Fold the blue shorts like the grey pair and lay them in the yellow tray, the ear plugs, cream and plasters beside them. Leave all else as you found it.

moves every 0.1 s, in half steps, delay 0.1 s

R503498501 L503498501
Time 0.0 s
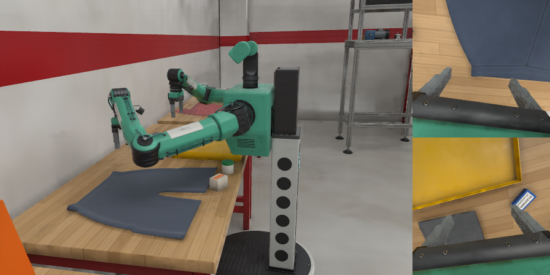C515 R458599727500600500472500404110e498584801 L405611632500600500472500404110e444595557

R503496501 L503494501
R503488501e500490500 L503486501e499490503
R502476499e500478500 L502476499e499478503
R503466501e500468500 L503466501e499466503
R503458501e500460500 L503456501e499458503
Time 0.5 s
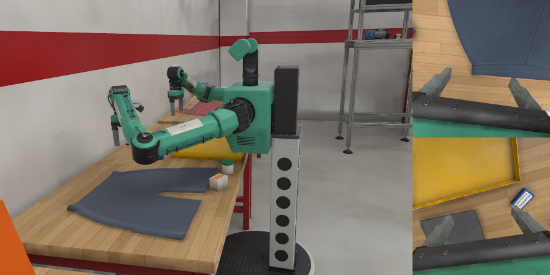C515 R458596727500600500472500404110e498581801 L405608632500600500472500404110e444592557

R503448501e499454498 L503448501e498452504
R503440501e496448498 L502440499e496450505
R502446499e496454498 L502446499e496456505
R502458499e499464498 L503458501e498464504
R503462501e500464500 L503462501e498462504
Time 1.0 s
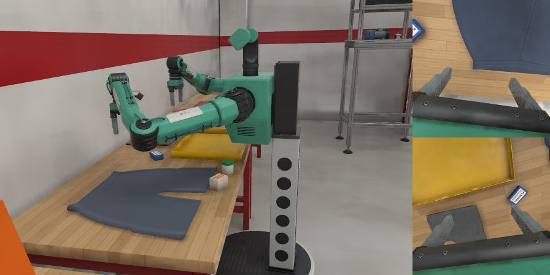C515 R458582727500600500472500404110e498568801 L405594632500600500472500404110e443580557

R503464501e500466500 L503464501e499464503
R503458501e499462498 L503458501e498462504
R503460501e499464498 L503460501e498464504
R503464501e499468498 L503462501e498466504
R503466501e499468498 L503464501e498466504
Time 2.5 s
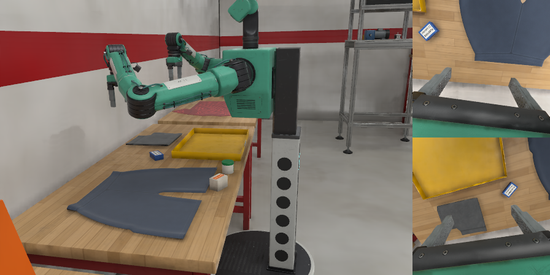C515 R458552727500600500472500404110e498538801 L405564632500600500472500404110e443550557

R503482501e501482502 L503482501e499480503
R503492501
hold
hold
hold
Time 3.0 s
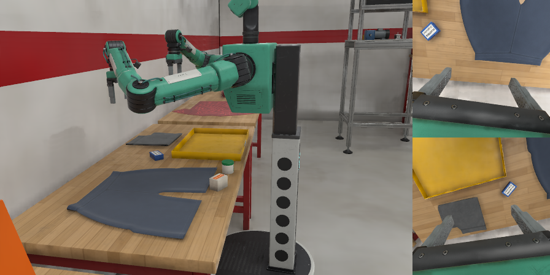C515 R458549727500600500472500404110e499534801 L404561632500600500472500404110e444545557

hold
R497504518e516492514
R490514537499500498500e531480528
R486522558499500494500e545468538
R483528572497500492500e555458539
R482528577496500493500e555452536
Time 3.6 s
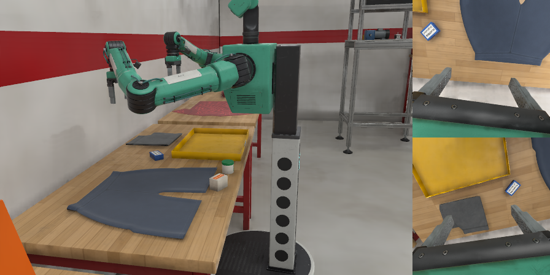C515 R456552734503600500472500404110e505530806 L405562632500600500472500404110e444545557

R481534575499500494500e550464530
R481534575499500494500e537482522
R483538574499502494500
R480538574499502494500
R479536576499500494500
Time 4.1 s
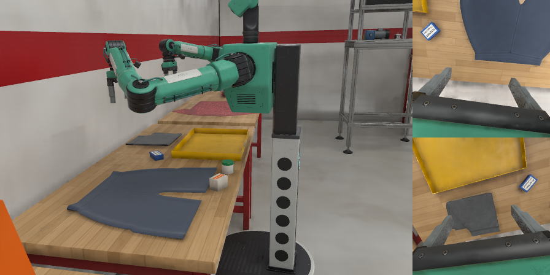C515 R450562755509600497472500404110e517523814 L405561632500600500472500404110e444544557

R479534576499500494500
R481530571499500494500
R485524559499500494500
R491516543
R498506523
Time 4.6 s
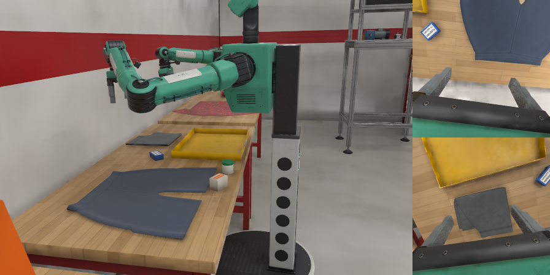C515 R444571775516599495471499404110e520528816 L405561632500600500472500404110e444545557

hold
hold
hold
hold
hold
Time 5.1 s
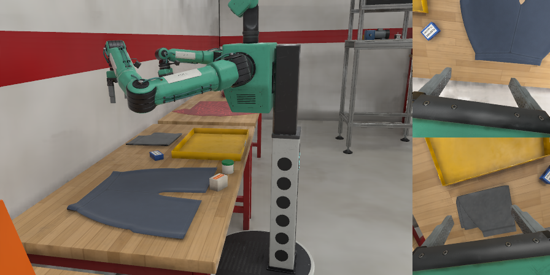C515 R444572778516599495471500404110e521528816 L405561632500600500472500404110e444544557

hold
R503496498
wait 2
R502498499
hold
R496500490 L513502502
R489504474501502502500 L531508504499502498500e504490491
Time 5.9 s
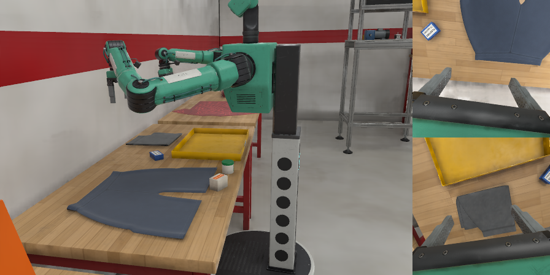C515 R444572777516599495471500404110e521528816 L405561632500600500472500404110e444544557

R479508454502504503500 L551516511499506498500e507474481
R472510435502506503500 L569520516498506497500e506462480
R467512424501506506500e447502467 L583524519499508494500e508456479
R464516423503506508500 L588526521499508494500e507450484
R465516425503506508500 L587524519500508496500e504464491
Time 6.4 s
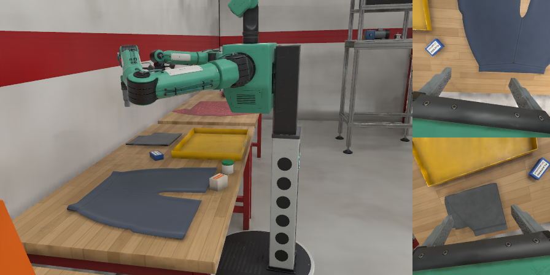C515 R437575764513599496468500405110e512529811 L419566636503600498467499406110e446537552

R466522422501506506500e444512459 L588526521499508494500e498492501
R465518425501506506500 L585524520499508494500
R462516424503506508500 L586524522499508494500
R464522423503506505500 L590530520499508494500
R464518423501506506500 L588528521499508494500
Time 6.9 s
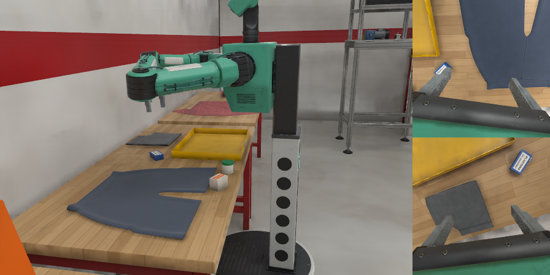C515 R425581742507600498462501408110e498530800 L444574642507600496460499408110e445534552

R466520422503506508500 L587526519499508494500
R464518423503508508500 L586522517497508495500
R468516430501506506500 L575518515498508497500e483508529
R479512447500504504500e469504458 L560514512500506496500
R489506467500502504500 L539508509
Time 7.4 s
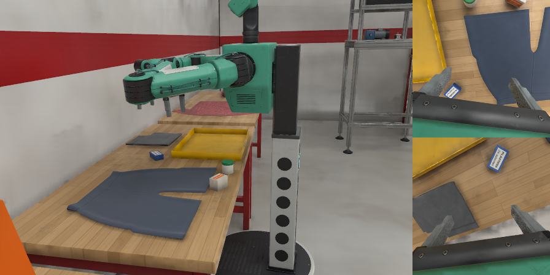C515 R416586723502600500457501410110e485533786 L464581646511599493454499411110e441538559

R497500488
R502500499
hold
hold
R503498501 L503498501
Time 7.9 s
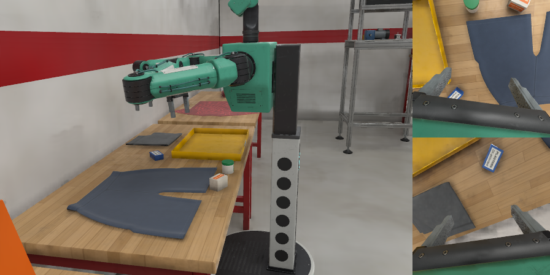C515 R414587719500600500456500410110e482533783 L469582647512599493453500412110e440538561

hold
R504498502 L506496501
hold
L504498502
hold
hold
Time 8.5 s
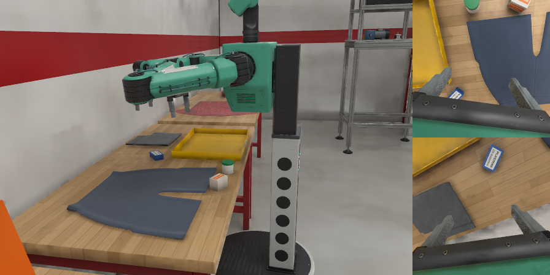C515 R414587719500600500456500410110e483533783 L469582647512599493453500412110e440538561

hold
B500505502
B499513506
B499522510
B498531515
B497539518
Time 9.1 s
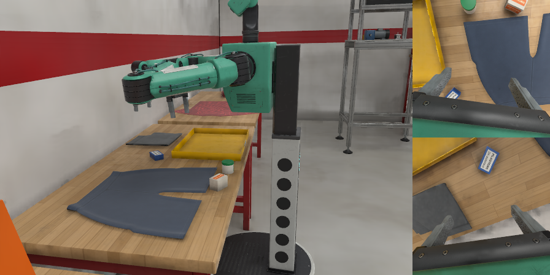C515 R413587713500600499457500410110e479533776 L469581642512599493454499411110e441538555

B497547521
B496554525
B495559528
B495564530
B495567531
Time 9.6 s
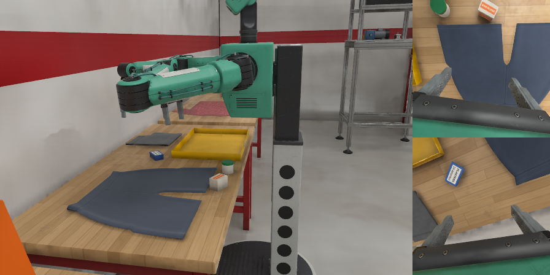C515 R403587673500600500465500406110e465533743 L465582607513599494462500408110e445538519

B495568532
B495570533
B495568532
B494567531
B495564530
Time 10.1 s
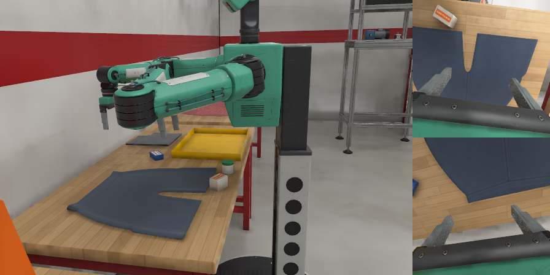C515 R396587616500600500477500403110e449533694 L466582558513599496473500404110e457538469

B496560528
B496555526
B496549523
B497541519
B498533516
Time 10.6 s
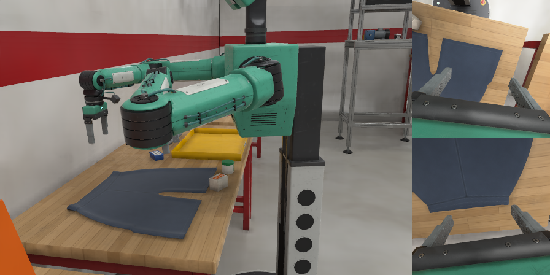C515 R396587572500600500486500401110e441533651 L471582521514599498483500402110e471538428

B498524512
B499515507
B500507503
hold
hold
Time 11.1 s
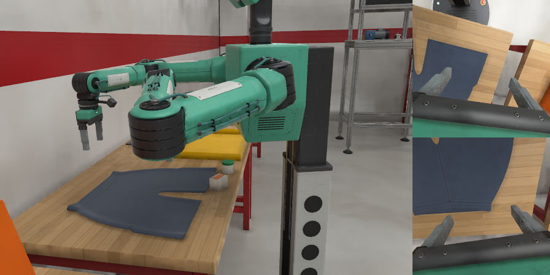C515 R398587551500600500491500400110e439533635 L474582503514599498487500401110e477538413

hold
hold
R494514499500500500460 L502516499501500502460
R484534501501502502460 L501538502499502503460
R476554503499504503460 L501558502499502503460
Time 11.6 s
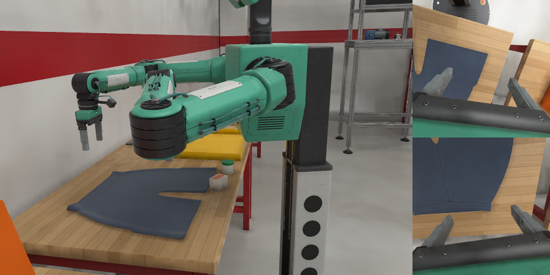C515 R397588551500600500491500400109e438533634 L474583503513599498487500401095e478539413

R472566504499504503460 L500572500500502504464
R470572505499504503468 L500578500501504506500
R471572502500504504500 L502580499501504506500
R471574502500504504500 L502580499501502506500
R471576502500506504500 L503578498501502506500
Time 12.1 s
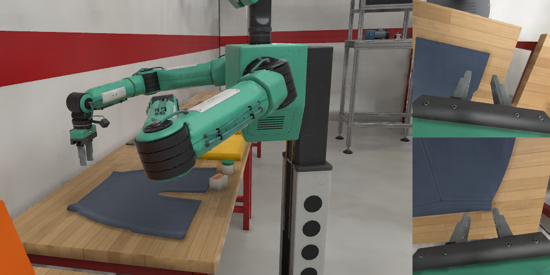C515 R389606551498600500487500401038e438542631 L474603503510600498484500401038e481550412

R471574502 L503580498501504506500e518532496
R472570504499504503500 L501584497501504506500
R473570505500506504500 L499582498501502506500
R473570505 L499578498501502506500
R473568505500504504500 L499578498501504506500
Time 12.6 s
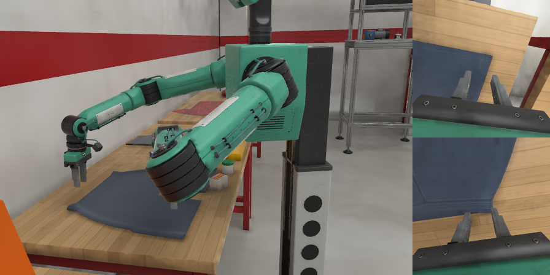C515 R380626552496600501482500402038e439552623 L474625502505600499482500402038e487560412

R474568507500504504500 L499578498501504506500
R478556507499504503500 L499564498500502504500e506522506
R484542505 L502544499
R492522503499502503500 L500522500499500503500
R499506503
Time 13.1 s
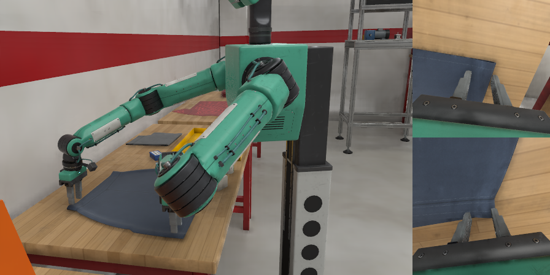C515 R373643553494600501479500402038e441560615 L473644501501600500479500402038e490568413

hold
hold
hold
hold
R500498500
L500498500
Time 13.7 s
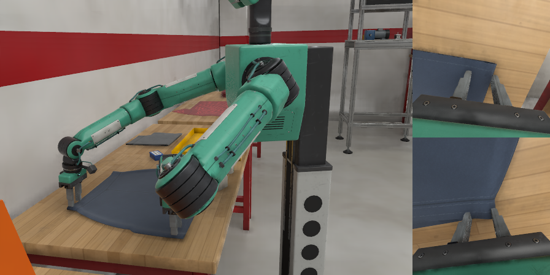C515 R373644553493600502479500402038e441561614 L473645501500600500479500402038e490568413

hold
R503496501
hold
hold
R502502503 L504500502
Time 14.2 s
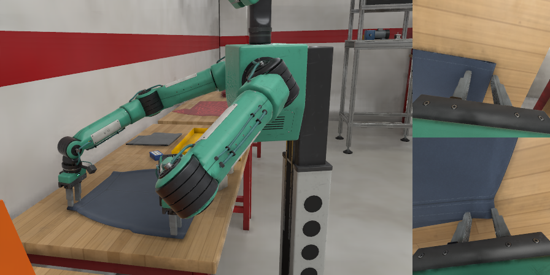C515 R373644553493600501479500402038e441560614 L473645501500600500479500402038e490568413

R502506503 L503504505
R501508502 L503506505500502500500
R501508502 L502508503
R503510501 L502508503
R504510502 L503508505
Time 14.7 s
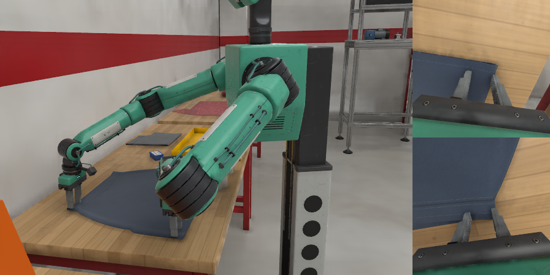C515 R372646553493600501479500402038e441561613 L473647501500600500478500402038e490569413

R502508503 L503508505
R502506503 L502508503
hold
R503500501
L502498503
hold
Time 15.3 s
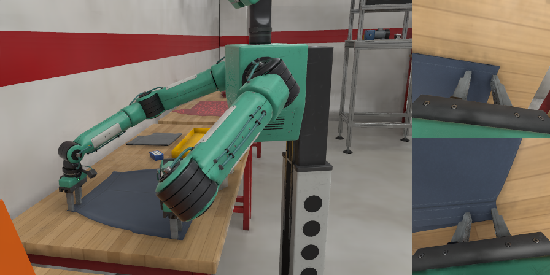C515 R373648553493600501479500402038e441563612 L473649502500600500479500402038e490570414

hold
hold
R501500502 L501500502
R501502502 L501502502
L501504502
R503502501 L501504502
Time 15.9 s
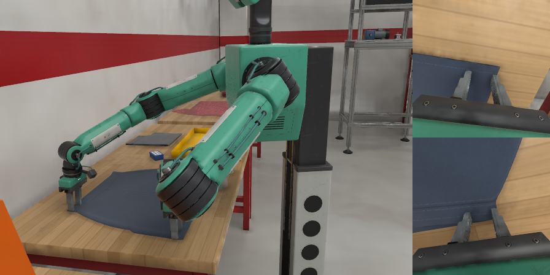C515 R372648553493600502479500402038e441563612 L473649502500600500479500402038e490570414

R501504502 L501504502
R501504502
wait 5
R501504502500500500497 L501504502500500500497
hold
R503504501500500500497 L501502502
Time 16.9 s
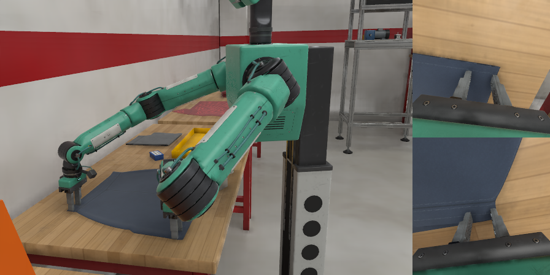C515 R372649553493600502479500402035e441563611 L473649502500600500478500402038e490570414

L502502499500500500497
R501504502500500500497 L502504499
L502504499498500501497
R502504503500500500497
L503504501499500498497
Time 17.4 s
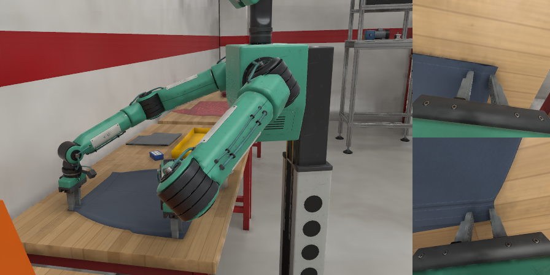C515 R372649553494600502479500402030e441563611 L473649502500600501478501402030e490570414

R503504501498500501497
L502504499500500500497
R501504502501500502497
L502504499498500501497
R501504502500500500497
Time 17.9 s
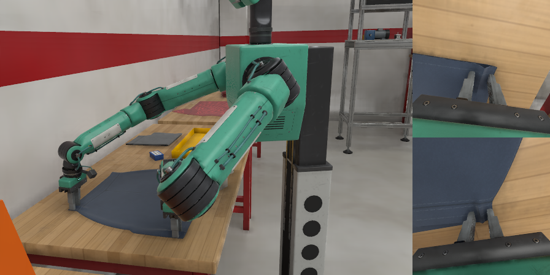C515 R372648553493600502479500402023e441563611 L473649502500600501478501402023e490570414

L501504502499500498497
R502504503500500500497
L502504499500500500497
R501506502500500500497
L503502501500500500497
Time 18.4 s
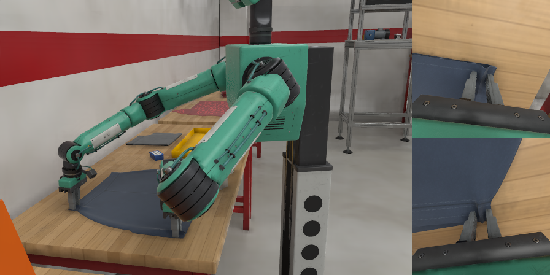C515 R372648553493600502479500402016e441563611 L473649502500600501478501402018e490570414

R503504501500500500497
L503504501497500499497
R502504503501500502497
L503504501500500500497
R502504503500500500497
